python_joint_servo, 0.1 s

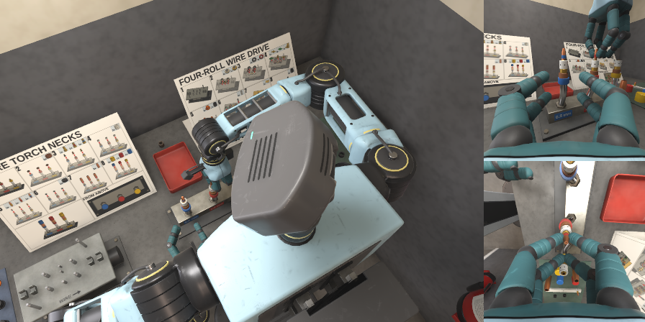R joints 83 17 -93 110 -98 88 -90, 354 17 180, 0 0 -100, 100 5 0, 4, tips 18 -7 131, 19 13 131, -19 6 130, -19 -6 130. L joints 29 55 -121 110 -101 -92 -140, 290 151 120, 90 -38 22, -39 -92 0, 42, tips 19 29 131, 19 -30 132, -19 -29 131, -19 29 131. Torso joints 784. Base. Camera -88 165 1079, 45 -23 -86, -49 -87 -2
right.servo_j([1.455, 0.299, -1.616, 1.912, -1.702, 1.529, -1.571])
right.gripper.move(0.004)
right.move_thumb(0.018, -0.007, 0.131)
right.move_index(0.019, 0.013, 0.131)
right.move_middle(-0.019, 0.006, 0.130)
right.move_ring(-0.019, -0.006, 0.130)
left.servo_j([0.505, 0.956, -2.104, 1.928, -1.765, -1.600, -2.447])
left.gripper.move(0.042)
left.move_thumb(0.019, 0.029, 0.131)
left.move_index(0.019, -0.030, 0.132)
left.move_middle(-0.019, -0.029, 0.131)
left.move_ring(-0.019, 0.029, 0.131)
torso.move(0.784)
base.move(0.000, 0.000, 0.000)

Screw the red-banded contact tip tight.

right.servo_j([1.445, 0.296, -1.610, 1.921, -1.710, 1.537, -1.333])
right.gripper.move(0.000)
right.move_thumb(0.018, 0.004, 0.125)
right.move_index(0.019, -0.003, 0.124)
right.move_middle(-0.019, -0.008, 0.123)
right.move_ring(-0.019, 0.008, 0.123)
left.move_index(0.019, -0.029, 0.131)
left.move_middle(-0.019, -0.028, 0.131)
